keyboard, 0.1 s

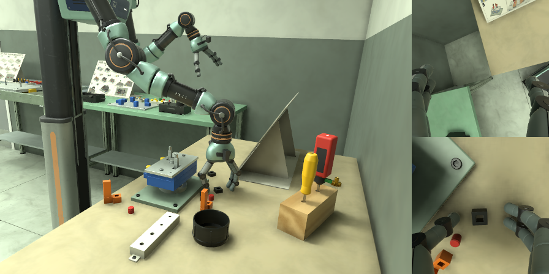R 58 401 834, 0 100 0, 92 0 38, 62, tips 0 -38 145, 12 41 147, -12 41 147. L 17 78 1431, 47 88 0, -63 33 -71, 126, tips 0 75 145, 12 -74 147, -12 -74 147. Base. Camera 418, 1 28 96, 100 -5 0

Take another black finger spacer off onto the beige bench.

R> x6 thumb 0 5 0 index 0 -3 0 middle 0 -3 0
